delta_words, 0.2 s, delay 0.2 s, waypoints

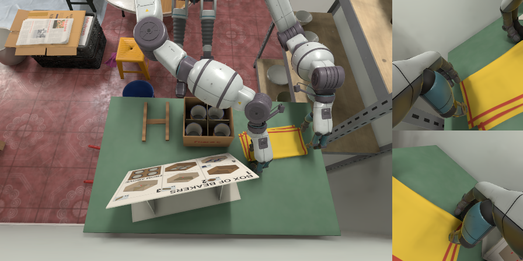R 275 809 226, 0 100 1, 20 1 -98, 46, tips 21 23 153, 30 90 155, 5 90 155. L 501 782 307, 6 98 -17, -10 18 98, 54, tips 21 -19 154, 30 -93 155, 6 -93 154. Base. Camera 835, 4 92 39, 100 -4 0

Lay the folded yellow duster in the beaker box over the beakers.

R up 30 open 4t500498499i500503500m500503500 L left 40 near 60 tipaway 4 cw 20 tipright 3 close 3t500497500i500500500m499501500 B500500500
